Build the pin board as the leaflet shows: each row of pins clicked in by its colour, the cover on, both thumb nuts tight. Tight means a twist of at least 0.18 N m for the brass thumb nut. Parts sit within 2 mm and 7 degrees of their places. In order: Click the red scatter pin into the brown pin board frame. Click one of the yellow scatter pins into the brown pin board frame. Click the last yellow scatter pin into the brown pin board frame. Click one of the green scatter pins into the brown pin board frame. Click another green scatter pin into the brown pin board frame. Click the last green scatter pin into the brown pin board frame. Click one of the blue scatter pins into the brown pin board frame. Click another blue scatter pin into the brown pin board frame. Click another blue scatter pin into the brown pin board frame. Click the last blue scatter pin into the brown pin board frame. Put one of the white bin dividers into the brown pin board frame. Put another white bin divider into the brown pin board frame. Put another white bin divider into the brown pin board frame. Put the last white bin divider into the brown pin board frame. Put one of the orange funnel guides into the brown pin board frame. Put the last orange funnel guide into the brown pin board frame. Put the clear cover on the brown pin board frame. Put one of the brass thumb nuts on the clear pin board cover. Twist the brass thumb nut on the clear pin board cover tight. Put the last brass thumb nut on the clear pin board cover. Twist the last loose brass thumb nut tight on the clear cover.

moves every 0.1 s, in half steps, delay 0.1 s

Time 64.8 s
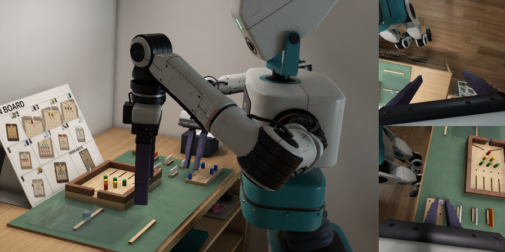C516 R514673721485591462407500536020e597598755 L486618536500600500498500400128e538583491

R500524500e496504502
R500518500e496502502
R500512500e498500503
Re499500502
hold
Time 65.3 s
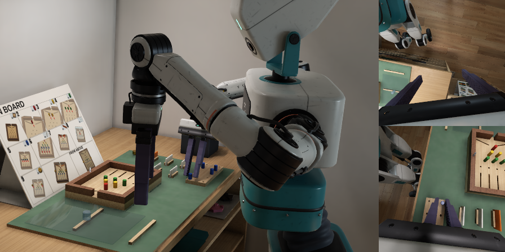C516 R514679721485591462407500536020e596598755 L486618536499600500498500400128e538583491

hold
R500500500502500501480
hold
R500500500500500500500
hold
hold
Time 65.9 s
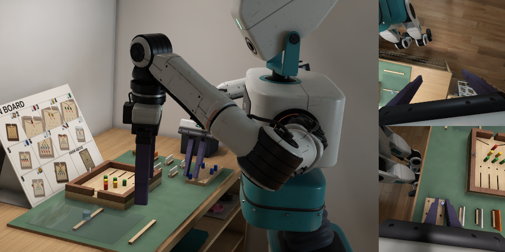C516 R514679721485592463407499536017e596598755 L486618536500600500498500400128e538583491

R503500500
R503484500
R502456501
R485436497
R454432489
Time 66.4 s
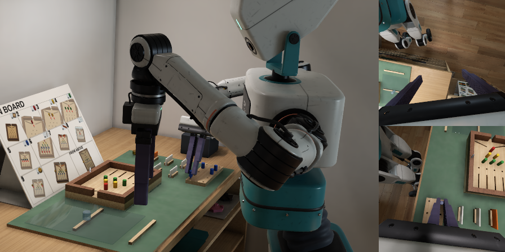C516 R514675721485592463407499536010e597598755 L485618536500600500498500400128e538583491

R423450484
R402476478
R390492475
R387498475
R389500476
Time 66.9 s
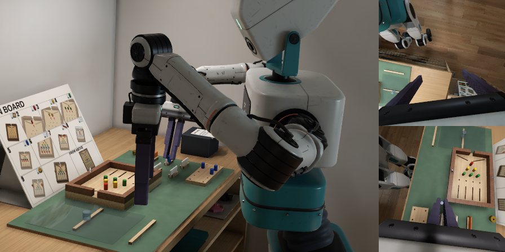C516 R493664716486592462406500535010e575598760 L486618536499600500498500400128e538583491

R390500475
R389500476e391494483 Le500500500
R388500478
R394508480
R405526478
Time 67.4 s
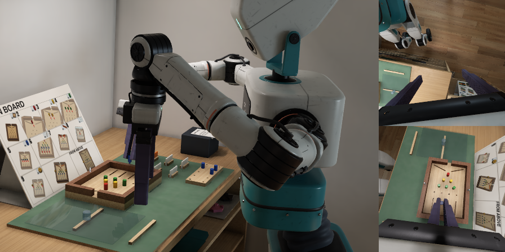C516 R463663709486591462406500535010e543598757 L486618536499600500498500400128e538583491

R430540484
R467548494
R493542503
R502524504
R500510503
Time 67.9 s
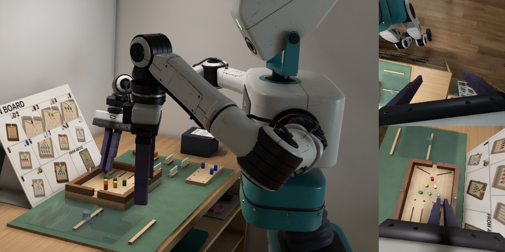C516 R448673706485591462406499535010e529601751 L486618536499600500498500400128e538583491

hold
hold
hold
R500502500
R497504500
R497508500
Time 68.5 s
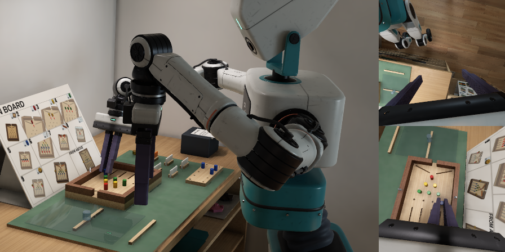C516 R448675706485592463407499536010e529602751 L486618536500600500498500400128e538583491

R500512500
R500516500
R500522500
R500520500
R500514500
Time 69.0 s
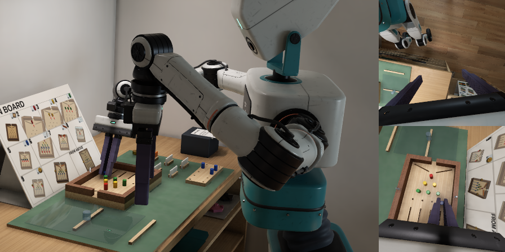C516 R448677706485591462407499536010e529602750 L486618536499600500498500400128e538583491

R500506500
R500498500
R500496500
hold
hold
R500496500500500500515
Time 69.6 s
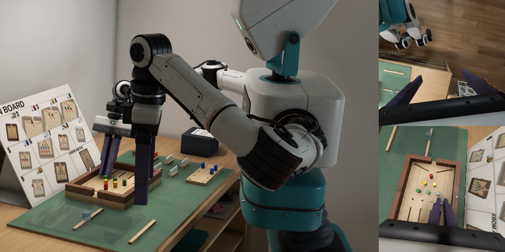C516 R448677706485592463407499536010e529602750 L485618536500600500498500400128e538583491

R500496500500500500510
hold
hold
hold
hold
hold
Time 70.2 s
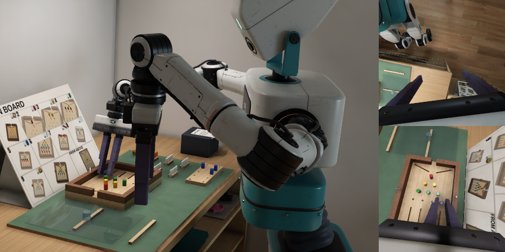C516 R448676706485592463407499536020e529602750 L485618536500600500498500400128e538583491

hold
R502486501
R503458502
R526448509
R566460521
R594478531
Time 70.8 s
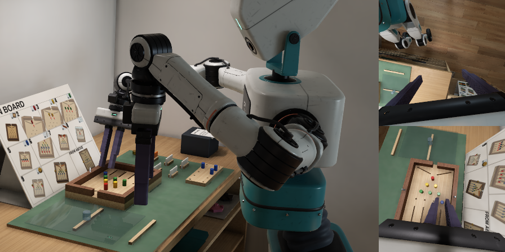C516 R450669707485592463407499536020e532600752 L485619536500600500498500400128e538583491

R601494534
R607502533
R613500535
R613498538
R610500540
